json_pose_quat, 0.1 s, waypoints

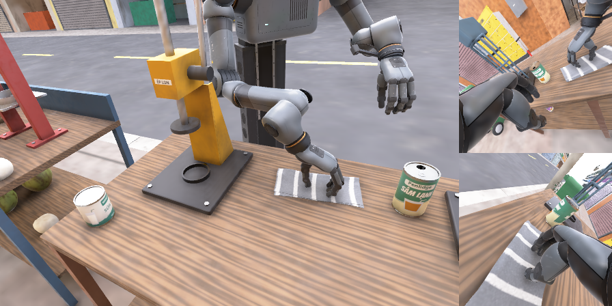R 592 -138 17, 1 0 -100, 61 79 0, 38, tips 17 19 124, 26 74 125, 6 74 124, -15 74 121. L 508 129 155, 12 -5 -99, -93 33 -13, 40, tips 17 -18 124, 26 -75 125, 6 -75 125, -15 -75 121. Camera 1048 -492 502, -81 20 -55, 30 95 -10
{"right": {"position": [0.592, -0.138, 0.017], "rotation": [0.004, 0.322, 0.947, -0.001], "gripper": 0.038, "thumb": [0.017, 0.019, 0.124], "index": [0.026, 0.074, 0.125], "middle": [0.006, 0.074, 0.124], "ring": [-0.015, 0.074, 0.121]}, "left": {"position": [0.508, 0.129, 0.155], "rotation": [0.035, -0.576, 0.815, -0.058], "gripper": 0.040, "thumb": [0.017, -0.018, 0.124], "index": [0.026, -0.075, 0.125], "middle": [0.006, -0.075, 0.125], "ring": [-0.015, -0.075, 0.121]}}

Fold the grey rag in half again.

{"right": {"position": [0.592, -0.139, 0.011], "rotation": [0.002, 0.326, 0.946, -0.003], "gripper": 0.029, "thumb": [0.017, 0.024, 0.124], "index": [0.026, 0.069, 0.125], "middle": [0.006, 0.070, 0.124], "ring": [-0.015, 0.069, 0.121]}, "left": {"position": [0.509, 0.129, 0.154], "rotation": [0.034, -0.576, 0.815, -0.057], "middle": [0.006, -0.076, 0.125], "ring": [-0.016, -0.076, 0.121]}}
